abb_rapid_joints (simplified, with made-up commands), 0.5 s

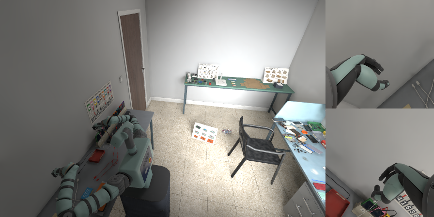R joints 61 70 -19 129 89 -112 94, 502 -235 1145, 34 1 -94, 94 0 34, 8, tips 14 25 90, 15 54 91, 5 37 62. L joints 91 90 -60 131 84 -84 96, 501 245 1145, 34 0 -94, -94 -1 -34, 28, tips 13 -19 104, 18 -60 105, 4 -60 106. Torso joints 235. Base. Camera -351 745 2147, 18 -81 -55, -98 -21 -1
T_ROB_R: MoveAbsJ [61.4,69.7,-19.1,129.0,89.3,-112.5,94.4], v10, fine, tool0;
T_ROB_R: g_MoveTo 8.1;
T_ROB_R: Set_thumb [14.5,24.6,90.3];
T_ROB_R: Set_index [14.9,53.9,91.4];
T_ROB_R: Set_middle [5.3,36.7,62.4];
T_ROB_L: MoveAbsJ [91.2,90.2,-60.2,130.6,84.0,-83.5,95.7], v10, fine, tool0;
T_ROB_L: g_MoveTo 27.8;
T_ROB_L: Set_thumb [12.6,-19.4,104.1];
T_ROB_L: Set_index [18.2,-59.6,105.1];
T_ROB_L: Set_middle [4.1,-60.0,105.6];
Set_torso [235.1];
Set_base [0.0,0.0,0.0];

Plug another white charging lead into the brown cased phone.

T_ROB_R: MoveAbsJ [61.0,69.9,-18.8,129.0,89.2,-112.2,94.1], v100, fine, tool0;
T_ROB_R: g_MoveTo 7.6;
T_ROB_R: Set_thumb [15.2,25.2,90.3];
T_ROB_R: Set_index [14.9,54.0,91.3];
T_ROB_R: Set_middle [5.2,36.8,62.3];
T_ROB_L: MoveAbsJ [91.4,90.0,-60.2,130.6,84.1,-83.9,95.9], v100, fine, tool0;
T_ROB_L: g_MoveTo 27.9;
T_ROB_L: Set_thumb [11.9,-19.3,104.3];
T_ROB_L: Set_index [18.1,-59.5,105.4];
T_ROB_L: Set_middle [4.3,-60.1,105.6];
Set_base [2.0,48.5,0.0];
